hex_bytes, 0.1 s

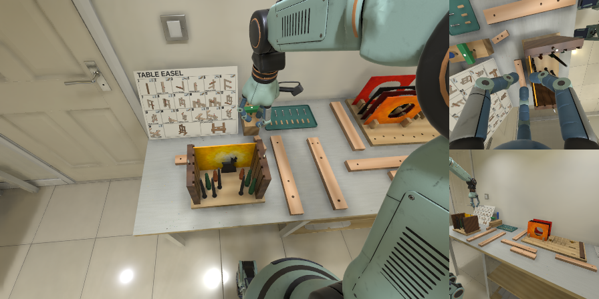R 93 438 397, 0 100 1, -58 1 -81, 22, tips 0 -19 147, 16 9 146, -16 9 146. Base. Camera 742, 0 84 55, 100 0 0

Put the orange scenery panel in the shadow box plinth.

87178C7F37F580C8F3D96800800800800800800800800800800800800
